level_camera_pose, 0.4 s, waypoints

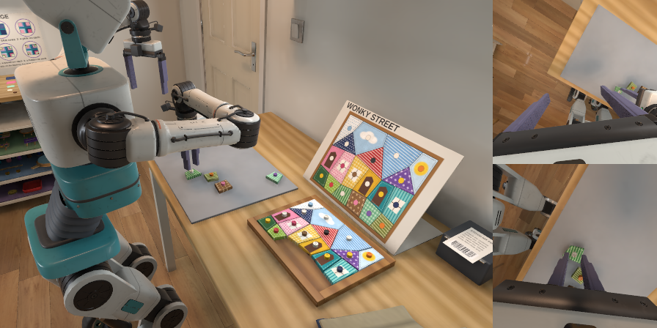R -191 615 1019, 0 100 0, 61 0 79, 30. L -355 406 1211, 0 100 1, 91 0 -40, 128. Base. Camera 1451, 0 52 86, 100 0 0
R452654505500600500561500579030 L411601553500600501591500460128 B500500500

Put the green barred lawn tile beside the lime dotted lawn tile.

R451660504500600500561500579030
